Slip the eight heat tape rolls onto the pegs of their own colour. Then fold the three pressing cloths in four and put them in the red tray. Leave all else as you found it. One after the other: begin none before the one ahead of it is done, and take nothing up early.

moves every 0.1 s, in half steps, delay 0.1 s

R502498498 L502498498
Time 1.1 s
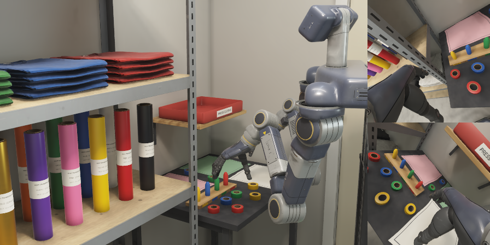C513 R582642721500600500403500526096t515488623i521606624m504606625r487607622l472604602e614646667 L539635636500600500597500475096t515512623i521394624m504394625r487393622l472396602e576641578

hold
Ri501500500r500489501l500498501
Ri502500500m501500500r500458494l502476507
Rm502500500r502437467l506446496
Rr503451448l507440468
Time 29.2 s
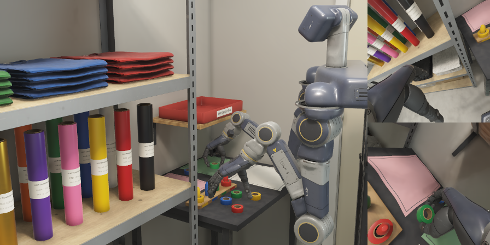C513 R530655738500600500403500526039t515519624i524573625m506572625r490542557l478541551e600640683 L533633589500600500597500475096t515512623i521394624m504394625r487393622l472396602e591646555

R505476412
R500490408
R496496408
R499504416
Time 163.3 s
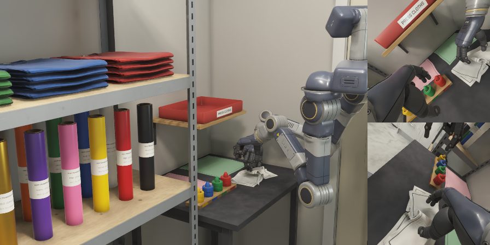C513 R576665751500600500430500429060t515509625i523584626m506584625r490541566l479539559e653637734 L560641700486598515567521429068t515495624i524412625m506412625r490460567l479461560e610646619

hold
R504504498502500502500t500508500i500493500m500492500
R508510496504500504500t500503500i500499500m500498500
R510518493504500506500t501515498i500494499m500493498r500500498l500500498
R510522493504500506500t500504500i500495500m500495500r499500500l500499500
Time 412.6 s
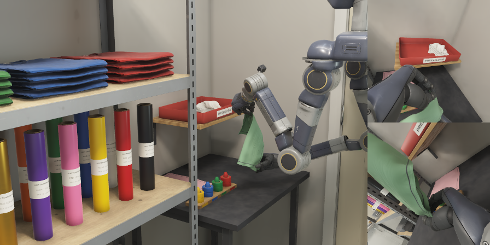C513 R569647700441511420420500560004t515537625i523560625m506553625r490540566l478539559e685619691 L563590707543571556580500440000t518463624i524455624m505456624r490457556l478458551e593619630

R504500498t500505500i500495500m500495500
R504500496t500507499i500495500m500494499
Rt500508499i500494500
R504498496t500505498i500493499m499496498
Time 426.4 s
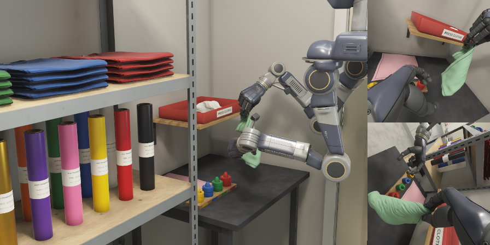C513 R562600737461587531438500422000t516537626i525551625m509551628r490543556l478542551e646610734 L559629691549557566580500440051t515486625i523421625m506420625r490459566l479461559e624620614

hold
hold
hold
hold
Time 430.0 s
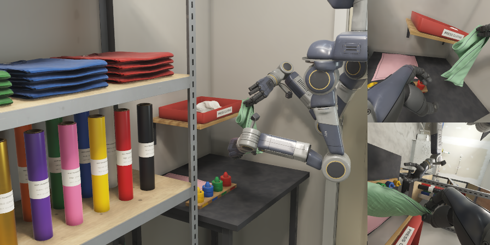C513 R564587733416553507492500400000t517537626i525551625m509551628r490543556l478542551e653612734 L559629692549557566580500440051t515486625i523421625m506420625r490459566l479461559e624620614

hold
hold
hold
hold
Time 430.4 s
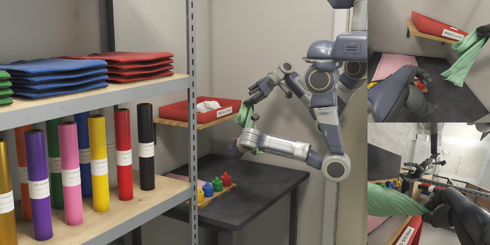C513 R564587733416553507492500400000t517537626i525551625m509551628r490543556l478542551e653612734 L559629692549557566580500440051t515486625i523421625m506420625r490459566l479461559e624620614

hold
hold
hold
L496490506502500500500t500495499i500505500m500505500
L491480515506500498500
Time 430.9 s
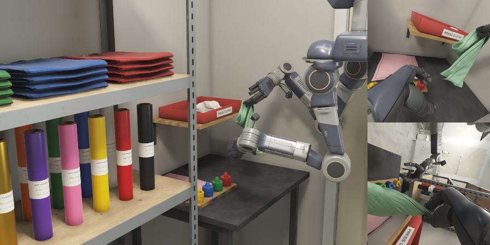C513 R564587733416553507492500400000t517537626i525551625m509551628r490543556l478542551e653612734 L558628692549557566580500440048t515485625i523422625m506422625r490459566l479461559e623620614

L487470523508500496500t500499500i501500500m501500500
L484464527508500494500t500494500i500502500m500502500r500500499l500500499
L482462527508500494500t500498500i500501500m500501500r499500500l501500500
L482462525508500494500t500494499i499504499m500504499
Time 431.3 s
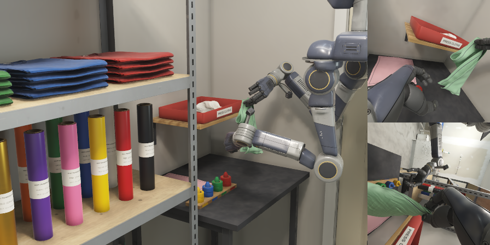C513 R564587733416553507492500400000t517537626i525551625m509551628r490543556l478542551e653612734 L555621698552551569580500440039t515480624i524426625m506425625r490460565l479461559e616621617

L482460525510500493500t500501500i500501500m500501500r500500501l500500501
L480460527510500493500i500499500
L480458529510500495500m500499501
L482458531510500495500
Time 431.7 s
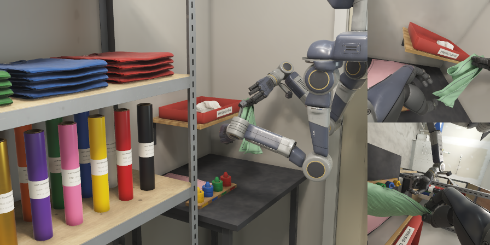C513 R564587733416553507492500400000t517537626i525551625m509551628r490543556l478542551e653612734 L550612704554544572580500440039t515480624i523426625m506426625r490460566l479461560e608621621

L484458531510498493500
L490460535508498494500
L500468540508500496500
L511476545506500496500
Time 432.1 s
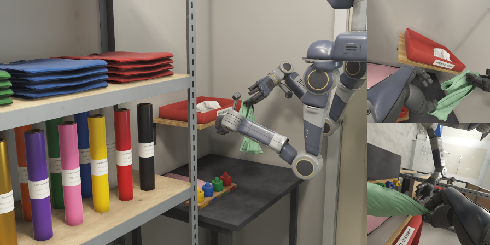C513 R564587733416553507492500400000t517537626i525551625m509551628r490543556l478542551e653612734 L548604713556537574580500440040t515480624i524425625m506426625r490460566l479461560e602621624

L521488549504500498500
L525498547504500500500
L526508538
L526512532
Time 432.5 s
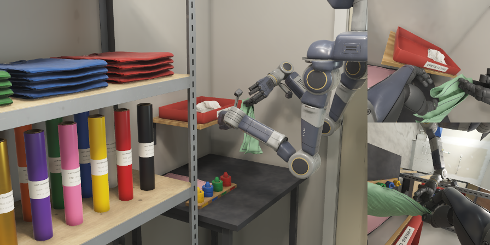C513 R564587733416553507492500400000t517537626i525551625m509551628r490543556l478542551e653612734 L553603723556534575580500440040t515480624i524425625m506426625r490460566l479461560e601621625

L519510523
L513508515
L508504507
L504500502
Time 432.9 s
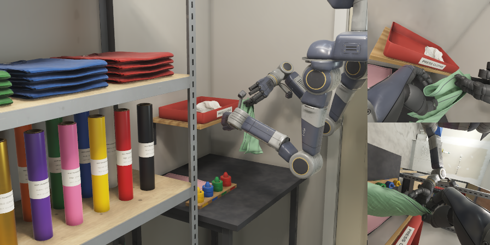C513 R564587733416553507492500400000t517537626i525551625m509551628r490543556l478542551e653612734 L556605727556534575580500440040t515480624i524425625m506426625r490460566l479461560e602621625

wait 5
L502498496
hold
hold
hold
hold
Lt500495500i500504500m500505500
hold
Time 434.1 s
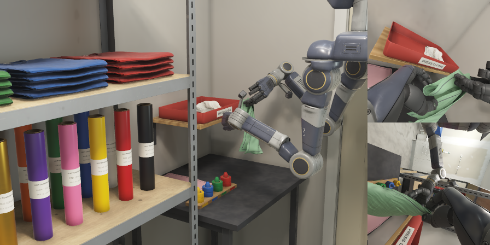C513 R564587733416553507492500400000t517537626i525551625m509551628r490543556l478542551e653612734 L556605726556534575580500440040t515480624i524425625m506426625r490460566l479461560e602621625

Li500504500m500505500
Lt500496500i500504500m500505500
Li500504500m500505500
Lt500496500i500504500m500506500
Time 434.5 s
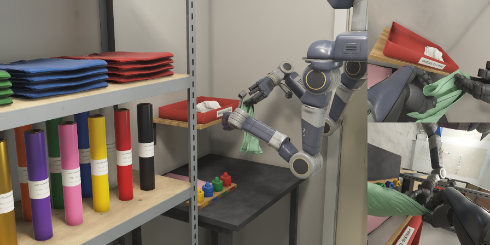C513 R564587733416553507492500400000t517537626i525551625m509551628r490543556l478542551e653612734 L556605727556534575580500440027t515474624i523431625m506433626r490460566l479461560e602621625

Lt500496500i500504500m500506500
Lt500496500i500504500m500506500
Lt500496500i500504500m500506500
Lt500496500i500504500m500506500
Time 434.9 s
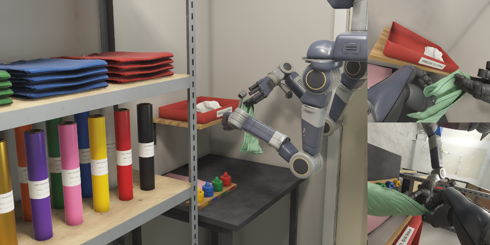C513 R564587733416553507492500400000t517537626i525551625m509551628r490543556l478542551e653612734 L556605727556534575580500440016t515470624i523436625m506440626r490460566l479461560e602621625

Lt500496500i500504500m500506499
Lt500496500i500504500m500506499
Lt499496500i500504500m500505500
Lt499495500i500505500m500505500
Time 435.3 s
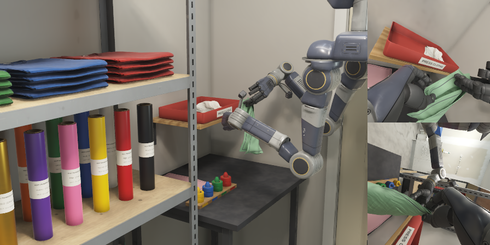C513 R564587733416553507492500400000t517537626i525551625m509551628r490543556l478542551e653612734 L556605727556534575580500440006t516465624i524441625m506448625r490460566l479461560e602621625

Lt499495500i500505500m500505500
Lt500494500i500505500
Lt500493499i500505500
Lt500491499i500506500
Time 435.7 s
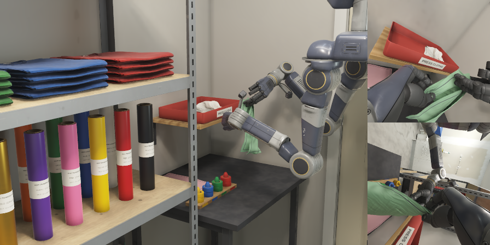C513 R564587733416553507492500400000t517537626i525551625m509551628r490543556l478542551e653612734 L556605727556534575580500440000t515463626i524447626m507450627r490460566l479461560e602621625

Lt500496499i500506499
Lt500488496i499505498m499507497r500500499l500500499
Lt501479492i497508496m498511494r500500497l501500497
Lt502471488i496511495m498514492
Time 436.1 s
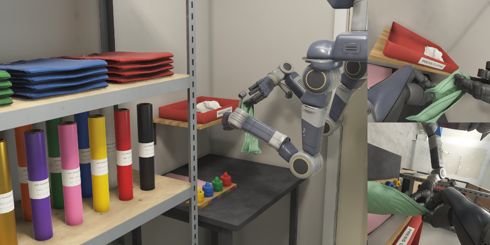C513 R564587733416553507492500400000t517537626i525551625m509551628r490543556l478542551e653612734 L556605727556534575580500440000t515463626i525449626m507450627r490460566l478461559e602621625

Lr500500497l501499497
Lt502473489r500500497l501500497
Lr500500497l500500498
Lr500500497l500500498
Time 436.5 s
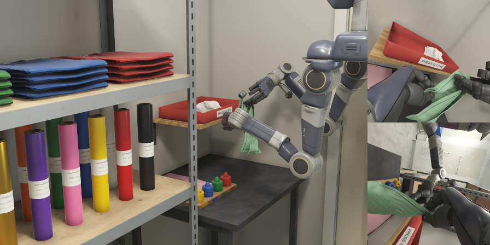C513 R564587733416553507492500400000t517538626i525551625m509551628r490543556l478542551e653612734 L556605727556534575580500440000t515461625i525450625m505451626r490460561l479461555e602621625

Lr500500497l500500498
Ll500499498
Lr500499498l500499498
hold
Lr499499498l500499499
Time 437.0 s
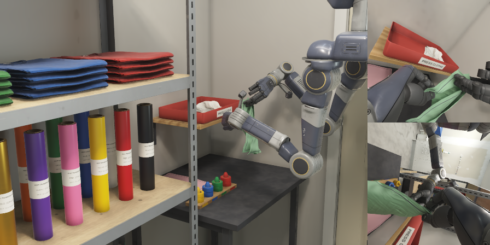C513 R564587733416553507492500400000t517538626i525551625m509551628r490543556l478542551e653612734 L556605727556534575580500440000t515461625i525450625m505451626r490459558l479459552e602621625

Ll500499499
Lr500499499
Lr500498499
hold
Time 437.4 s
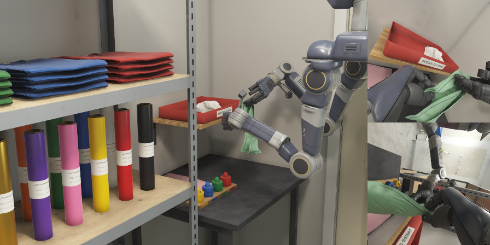C513 R564587733416553507492500400000t517538626i525551625m509551628r490543556l478542551e653612734 L556605727556534575580500440000t515461625i525450625m505451626r490457556l478458551e602621625

hold
hold
hold
hold
hold
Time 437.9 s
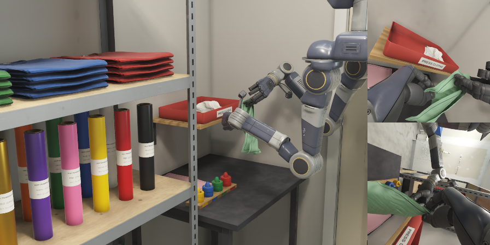C513 R564587733416553507492500400000t517538626i525551625m509551628r490543556l478542551e653612734 L556605727556534575580500440000t515461625i525450625m505451626r490457556l478458551e602621625

R502494500500498504500 L498490498496502506500
R502490502500496506500 L494480498491504515500
R502488502500494506500 L490470499487506523500
R500488502500494508500 L488462497486508529500
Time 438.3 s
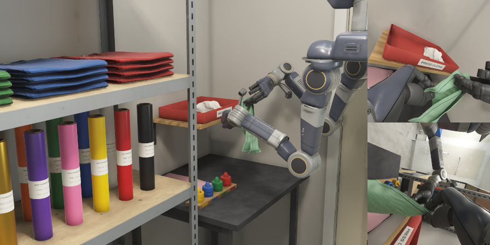C513 R564586734414551505494500400000t517538626i525552626m509551628r490543556l478542551e653612735 L555603726555542572579503438000t515461625i525450625m505451626r490457556l478458551e598620628

R500488500500492508500 L486458497486510531500
R502488500498492508500 L486458497484510531500
R502488500498492508500 L488460499484510531500
R500490500500492508500 L488460501484508529500
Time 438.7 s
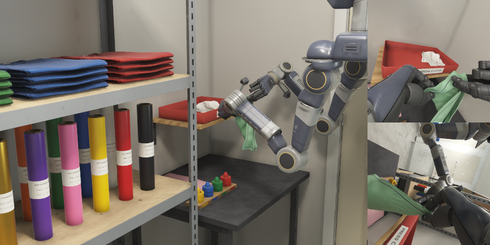C513 R564583734411546500499499400000t517538626i525552625m509551628r490543556l478542551e652611735 L551595726548561563572514432000t515461625i525450625m505451626r490457556l478458551e588617634

R500488500500492508500 L488460501484508529500
R500486500500492508500 L488460499484510531500
R500486500499492510500 L490460497484510531500
R498486500499492510500 L492460496484510531500
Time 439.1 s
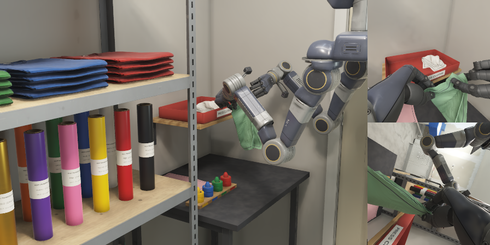C513 R563580734409540495506499400000t517538626i525552626m509551628r490543556l478542551e651610736 L548587726536578552563520425000t515461625i525450625m505451626r490457556l478458551e577611640

R500488500500492508500 L490458497484510531500
R502488500500492508500 L490458499486510529500
R500490502500494508500 L490464499486508527500e457464513
R500492500500494506500 L490470497487506525500
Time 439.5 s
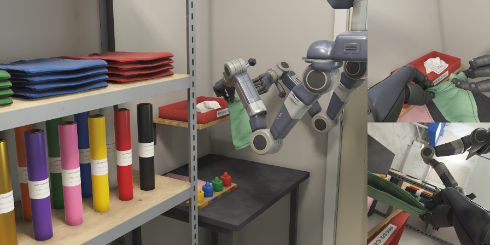C513 R563578734407534489512500401000t517538626i525552626m509551628r490543556l478542551e651610737 L545579725520589540552525418000t515461625i525450625m505451626r490457556l478458551e567603644

R502494500500496504500 L490478497491504519500
R504496500500498502500 L492484496495504512500
R506496502500498502500 L494490496496502508500
L498494496
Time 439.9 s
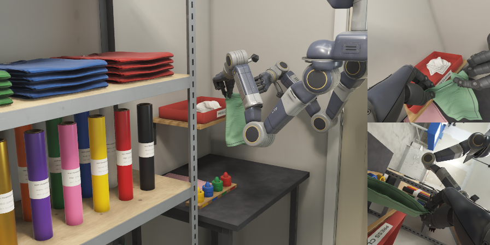C513 R562576734406531486515500401000t517538626i525552626m509551627r490543556l478542551e650609737 L543575725510594534546526415000t515461625i525449626m505451626r490457556l478458551e564599646

hold
hold
R504500500
hold
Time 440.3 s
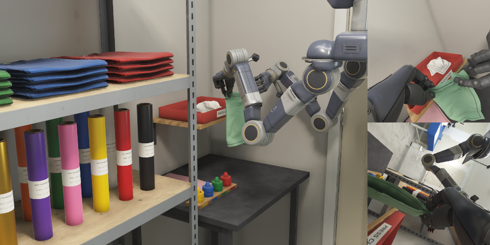C513 R562576734406530486515500401000t517538626i525552626m509551627r490543556l478542551e650609737 L543575725509594533546526415000t515461625i525449626m505451626r490457556l478458551e563599646

hold
hold
hold
hold
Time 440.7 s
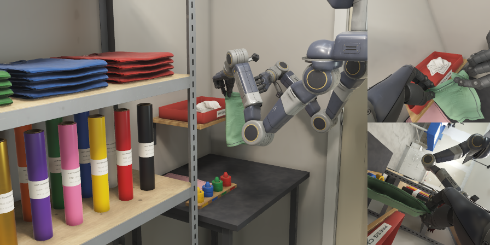C513 R562576734406530486515500401000t517538626i525552626m509551627r490543556l478542551e650609737 L543575725509594533546526415000t515461625i525449626m505451626r490457556l478458551e563599646

hold
hold
hold
hold
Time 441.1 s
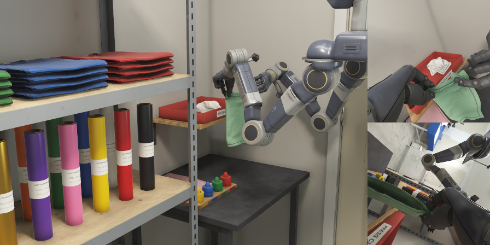C513 R562576734406530486515500401000t517538626i525552626m509551627r490543556l478542551e650609737 L543575725509594533546526415000t515461625i525449626m505451626r490457556l478458551e563599646

hold
hold
hold
hold
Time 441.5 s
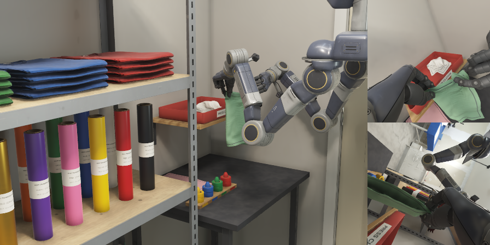C513 R562576734406530486515500401000t517538626i525552626m509551627r490543556l478542551e650609737 L543575725509594533546526415000t515461625i525449626m505451626r490457556l478458551e563599646

hold
hold
hold
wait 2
R504490498 L496488494504500502500
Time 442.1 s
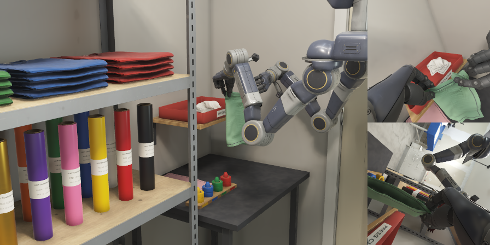C513 R562576734406530486515500401000t517538626i525552626m509551627r490543556l478542551e650609737 L543575725509594533546526415000t515461625i525449626m505451626r490457556l478458551e563599646

R502478494 L493476490508500504500
R500466492500500500500 L493462484510498505500
R495458490 L493454480512498507500
R493452490500500502500 L491450479514498507500
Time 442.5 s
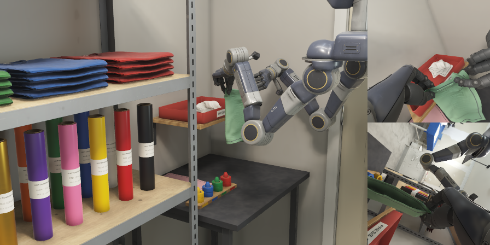C513 R561571733406530485515500401000t517538626i525552626m509551627r490543556l478542551e647606740 L542570724506592538545532416000t515461625i525449626m505451626r490457556l478458551e562598646

R493450490 L491452481516498507500
R493450488500500502500 L491452481517496509500
R493452486 L491450479515498509500
R495452486498500502500 L491450481514498507500
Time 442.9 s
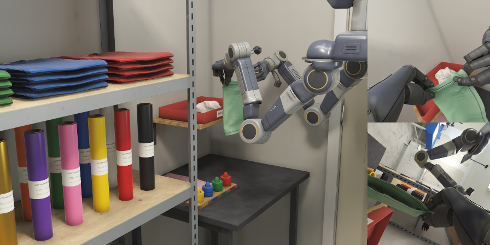C513 R559560731405528485516500401000t517538626i525552626m509551627r490543556l478542551e641601744 L540559721500588548544543421000t515461625i525449626m505451626r490457556l478458551e560596646

R495452488 L489450481514498507500
R493452488500500502500 L487450481514498507500
R493450488 L489448481514498507500
R494450492500500502500 L489448479517498509500
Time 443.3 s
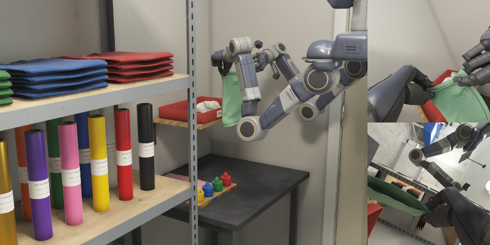C513 R556550728405527484516500401000t517538626i525552626m509551627r490543556l478542551e636595747 L538549718495582556542553426000t515461625i525449626m505451626r490457556l478458551e558593646

R494450492 L489452477517498509500
R493448490 L489452477514498507500
R495448490500502502500 L489452477514496507500
R497452490 L491456481514496507500
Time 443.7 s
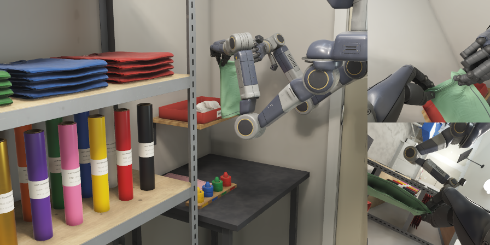C513 R554539726405526484517500401000t517538626i525552626m509551627r490543556l478542551e630588749 L535538714490576565539563433000t515461625i525449626m505451626r490457556l478458551e556591646

R500460492498500502500 L493462484512498507500
R502470494 L495470488510498505500
R502480494 L495478490508498504500
R502490496
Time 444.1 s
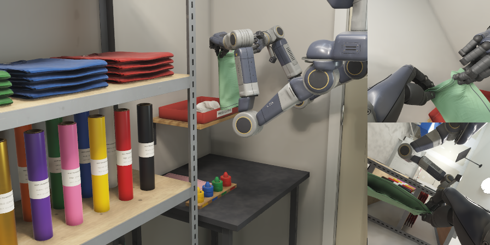C513 R553532724404524484517500401000t517538626i525552626m509551627r490543556l478542551e627583750 L534531712485570570537570439000t515461625i525449626m505451626r490457556l478458551e555590646

R504496498
L500498496
hold
hold
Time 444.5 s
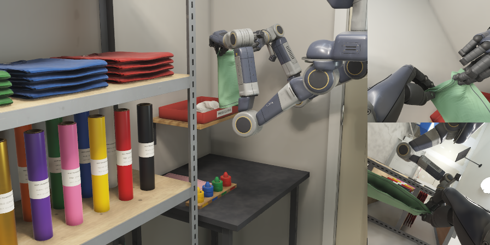C513 R552531723404524484517500401000t517538626i525552626m509551627r490543556l478542551e627583750 L534531712485569571537570439000t515461625i525449626m505451626r490457556l478458551e554590646

B507500499
B518500499
B529500500
B533500500
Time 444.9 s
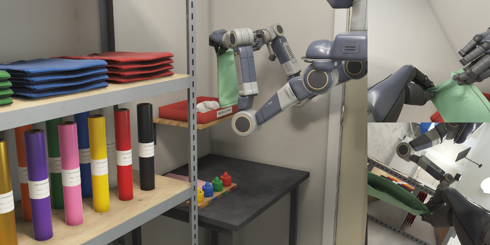C513 R550530725404524484516500401000t517538626i525552626m509551627r490543556l478542551e622583754 L532530714485569571536571440000t515461625i525449626m505451626r490457556l478458551e549590650

B531500500
B521500500
hold
hold
